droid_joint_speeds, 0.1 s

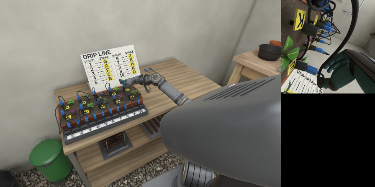R joints 45 83 103 65 -29 41 -122, 692 77 1004, 88 32 -36, -23 93 27, 23, tips 12 21 103, 18 56 106, 3 56 106. Torso joints 413. Base. Camera -78 302 1544, 71 -32 -63, -41 -91 0

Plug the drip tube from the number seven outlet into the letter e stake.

[0.22, -0.05, 0.02, 0.30, 0.01, -0.07, 0.11, 0.68, 0.000, 0.000, 0.000, 0.000, 0.000, 0.000, 0.000, 0.000, 0.000, -0.001, 0.000, 0.000, 0.00]
